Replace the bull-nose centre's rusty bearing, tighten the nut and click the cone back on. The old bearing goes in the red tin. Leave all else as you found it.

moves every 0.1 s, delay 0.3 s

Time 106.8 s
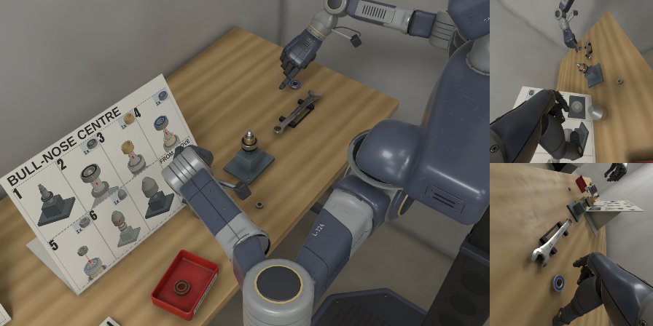C548 R535760569474595520439500421071t515488623i516604624m506543576r490540566l479540559e631708550 L473727439475596513477507403026t516482607i516425608m506456574r490460566l479461559e512668339

Rt500511494i500488493
Rt500511487i500488485
Rt501511485i501489484
Rt500505491i500497492
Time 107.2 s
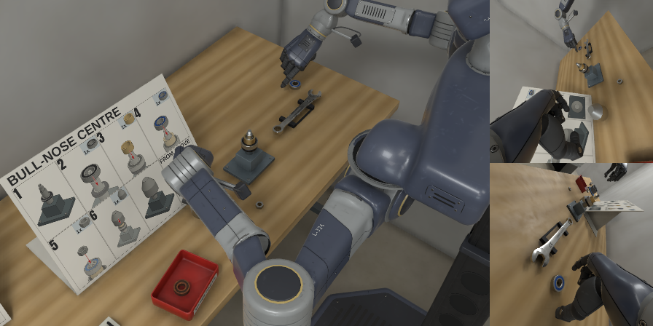C548 R535760569474595520439500421048t515504623i515591625m506544574r490540566l479540559e631708550 L473727439475596513477507403026t516482607i516425608m506456574r490460566l479461559e512668339

Rt500502496i500500499
Rt500506498i500496500m500500499r500500499
Rt500502498i500498498m500500501r500500501
Rt500505499i501495498m500500499r500500499
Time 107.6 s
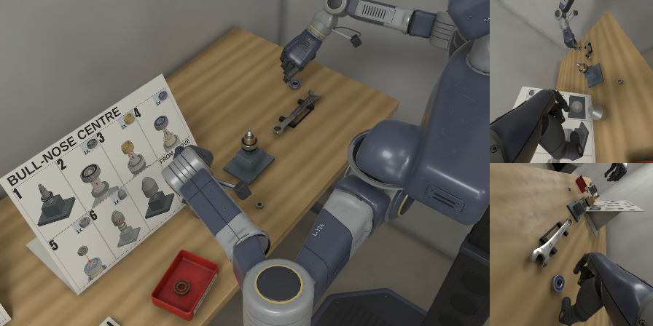C548 R535760569474595520439500421032t516515609i515579610m506544574r490540566l479540559e631708550 L473727439475596513477507403026t516482607i516425608m506456574r490460566l479461559e512668339

Rt500498499i500501498m500500501r500500501
R501504499
R502511498e499503498
R502515498e499504498
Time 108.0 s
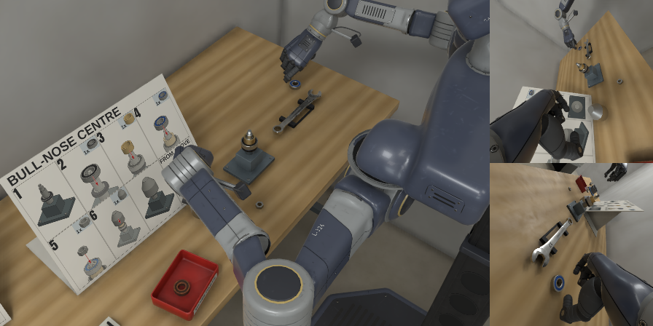C548 R535760569474595520439500421027t516518607i516576608m506544574r490540566l479540559e631708550 L473727439475596513477507403026t516482607i516425608m506456574r490460566l479461559e512668339

R501515498
R501514498
R501512499
R501509500
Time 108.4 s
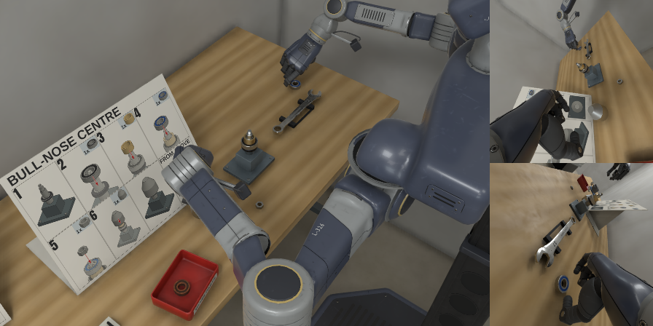C548 R535765569474595520439500421029t516516607i516577607m506544575r490540566l479540559e630710549 L473727439475596513477507403026t516482607i516425608m506456574r490460566l479461559e512668339

hold
R501502500
hold
hold
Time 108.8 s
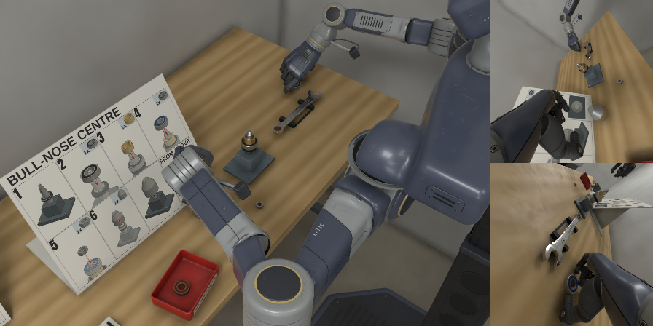C548 R535770569474595520439500420029t516517607i516577607m506544575r490540566l479540559e630712548 L474727439475596513477507403026t516482607i516425608m506456574r490460566l479461559e512668339

Rt501505500i501496501
hold
Ri501495501
Rt500503500i500495501
Rt500502500
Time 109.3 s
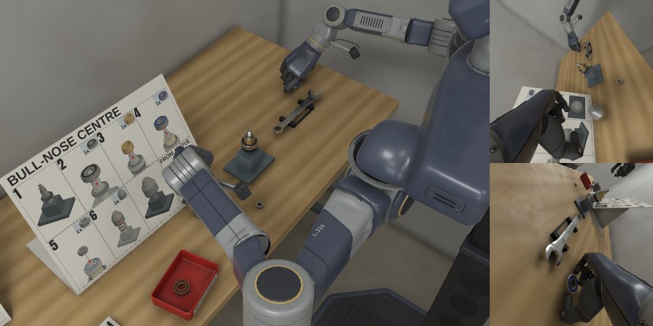C548 R535770568474595519439500420025t516520607i516575607m506544575r490540566l479540559e630712548 L473727439475596513477507403026t516482607i516425608m506456574r490460566l479461559e512668340

Ri500495501
Rt501501500
R502502501t501503499i501495500
Rt500499500i500499500
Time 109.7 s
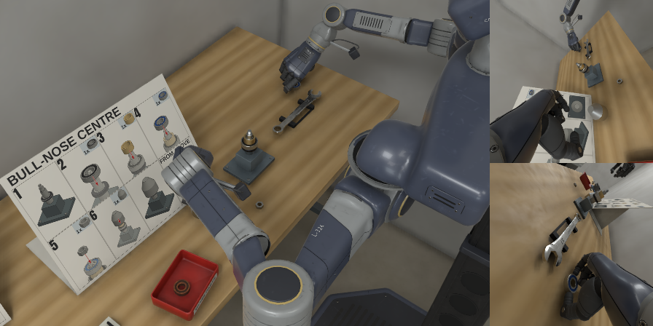C548 R535769568474595519439499420020t516523607i517571607m506544575r490540566l479540559e630712548 L473727439475596513477507403026t516482607i516425608m506456574r490460566l479461559e512668340

Rt500503499i501496499m500500498r500500498
Rt500508497i501492497m500500497r500500497l500500497
Rt501511497i502490497m500500497
Rm500500497r500500497
Rt501510497i502489497m500500497r500500497l501501498
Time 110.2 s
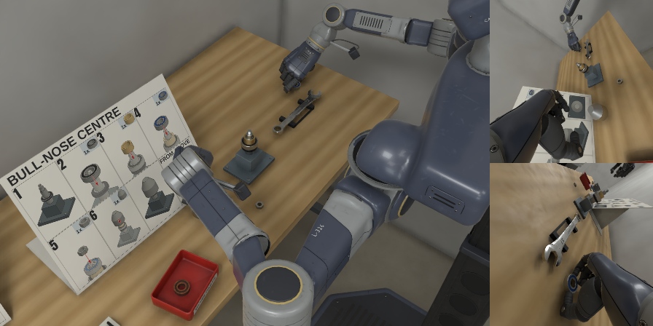C548 R535770568474595519439499420019t517523606i517570607m506544574r490540566l479540559e630712548 L473727439475596513477507403026t516482607i516425608m506456574r490460566l479461559e512668340

Rm500500497r500500497l501501498
R502498500m500500497r500500497l501501498
R502491500m500500497r500500497l500500498
R501481499t500509497i501491497m500500497l500500498
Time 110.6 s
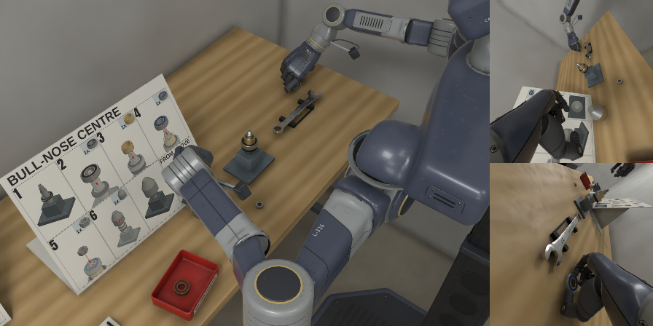C548 R535770568474595519439500421017t517524606i517569607m506544570r490540562l479540556e630712548 L473727439475596513477507403026t516482607i516425608m506456574r490460566l479461559e512668340

R500472497t500505498i500494498m500500497r500501497l500500498e503486506
R497466491t500504499i500495499m500500497l500501498e503484507
R493463483m500501498e501484507
R490463474i501495498m500501498r499501499e499485506
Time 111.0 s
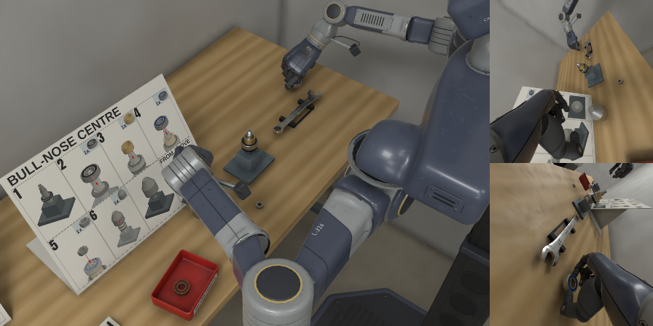C548 R535764568474595520439500421017t517524606i517568607m506544566r491540559l479541553e631709550 L473727439475596513477507403026t516482607i516425608m506456574r490460566l479461559e512668340

R486465466r499502499e496485506
R483472460e492487506
R481481455e488491505
R480487452e483494504
